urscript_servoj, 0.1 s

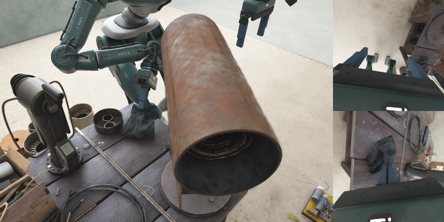R joints 20 51 -56 128 0 -114 22, 360 -323 85, 39 -62 -68, 34 -59 73, 2. L joints 85 -4 -54 54 62 -115 50, 547 -11 313, 0 0 -100, 0 -100 0, 110. Torso joints 245. Camera 920 -744 668, -54 53 -66, 69 73 2
servoj([0.3532, 0.8822, -0.9860, 2.2427, 0.0028, -1.9941, 0.3889]) # right
rq_move(249) # right
servoj([1.4754, -0.0733, -0.9408, 0.9484, 1.0852, -2.0107, 0.8810]) # left
rq_move(0) # left
set_torso([0.245])

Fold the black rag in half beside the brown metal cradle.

servoj([0.2124, 0.7494, -0.8498, 2.1881, -0.2032, -1.9974, 0.2400]) # right
rq_move(254) # right
servoj([1.4745, -0.0727, -0.9408, 0.9496, 1.0851, -2.0104, 0.8813]) # left
